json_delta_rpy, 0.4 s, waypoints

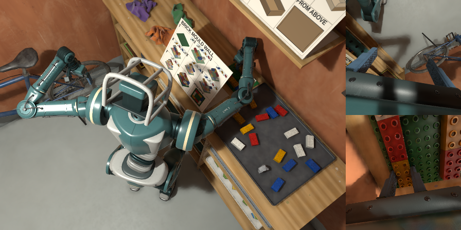R 600 -380 26, 2 1 -100, -76 65 -1, 31. L 200 424 118, 0 0 -100, 0 100 0, 110. Base. Camera -392 -274 1320, 40 13 -91, 29 -96 0

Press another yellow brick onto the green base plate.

{"right": {"position": {"x": -0.7, "y": 0.2, "z": -1.0}, "rotation": {"roll": -0.4, "pitch": 0.5, "yaw": 0.0}, "grip": 0.41}, "left": {"position": {"x": 0.1, "y": 0.0, "z": -0.2}}, "base": {"forward": -0.1, "left": -0.1, "turn_left": 0.0}}
